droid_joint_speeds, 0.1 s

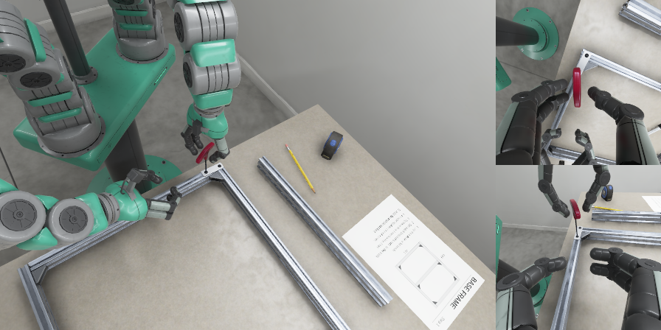R joints 46 6 19 28 16 25 -34, 435 -353 119, 37 78 -50, 90 -43 0, 30, tips 0 -24 129, 12 23 131, -12 23 130. L joints -68 12 14 11 -20 31 -148, 482 -249 140, -3 -4 -100, 96 -28 -2, 28, tips 0 23 146, 12 -23 146, -12 -21 147. Camera 652 -673 786, -9 55 -83, 94 31 11

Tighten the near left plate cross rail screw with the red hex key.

[0.00, 0.00, 0.00, 0.00, 0.00, 0.00, 0.00, 0.76, 0.000, 0.000, 0.000, 0.000, 0.000, 0.000, 0.000, 0.000, 0.000, 0.00, 0.00, 0.00, 0.00, 0.00, 0.00, 0.00, 0.74, 0.000, 0.000, 0.000, 0.000, 0.000, 0.000, 0.000, 0.000, 0.000]
